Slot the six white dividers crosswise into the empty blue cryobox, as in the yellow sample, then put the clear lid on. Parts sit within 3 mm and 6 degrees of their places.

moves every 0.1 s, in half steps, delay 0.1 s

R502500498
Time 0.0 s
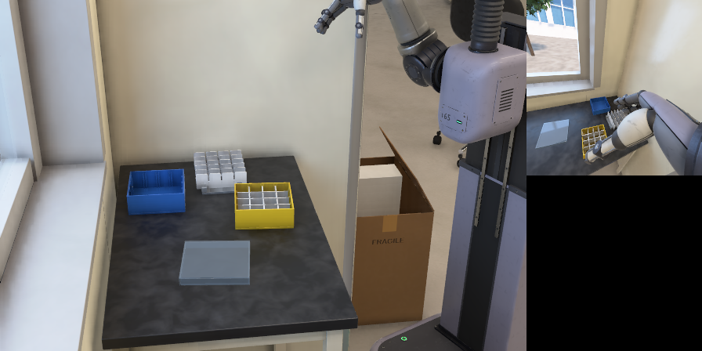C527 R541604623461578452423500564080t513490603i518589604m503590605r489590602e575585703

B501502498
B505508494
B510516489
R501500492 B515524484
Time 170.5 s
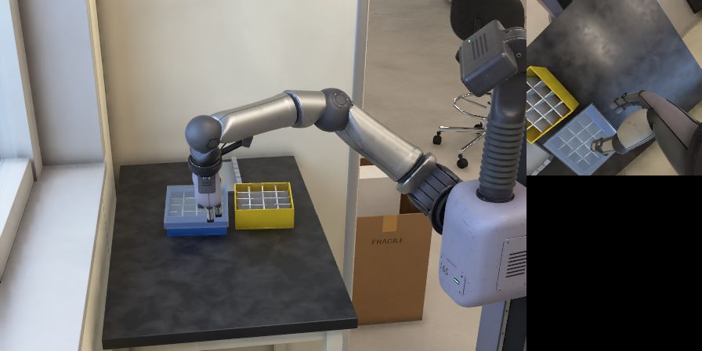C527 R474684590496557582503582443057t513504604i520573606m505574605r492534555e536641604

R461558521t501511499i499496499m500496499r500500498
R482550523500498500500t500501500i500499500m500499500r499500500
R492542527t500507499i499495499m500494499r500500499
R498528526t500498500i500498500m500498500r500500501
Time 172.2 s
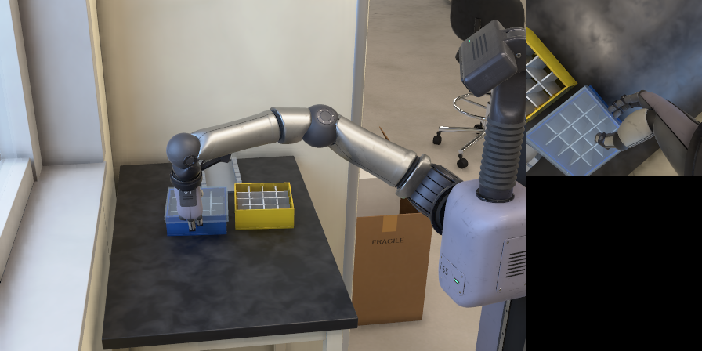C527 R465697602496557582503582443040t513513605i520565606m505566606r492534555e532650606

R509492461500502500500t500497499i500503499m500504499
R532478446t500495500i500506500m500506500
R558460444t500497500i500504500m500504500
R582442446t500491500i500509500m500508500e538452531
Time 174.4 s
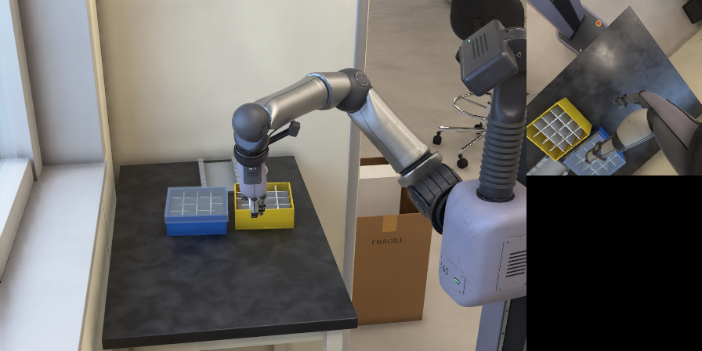C527 R498674582496557582503582443080t512490603i520588605m506589605r492534555e547632612

done
